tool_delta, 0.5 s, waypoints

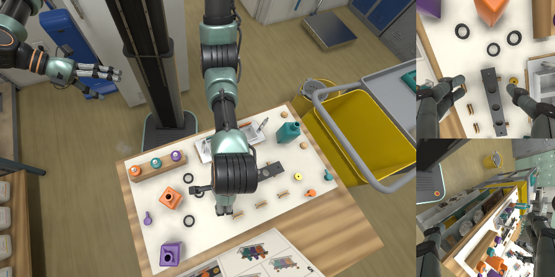R -293 496 374, 76 65 6, 65 -76 1, 126, tips 0 -75 146, 12 74 147, -12 74 147. L 61 557 64, 0 100 -1, -13 1 99, 66, tips 0 42 146, 12 -41 146, -12 -41 147. Base. Camera 692, 5 92 38, 100 -5 0

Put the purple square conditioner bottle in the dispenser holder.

R500500500500500500500t500500500i500500500m500500500 L539387478498500516501t500500500i500500500m500500500 B500500500
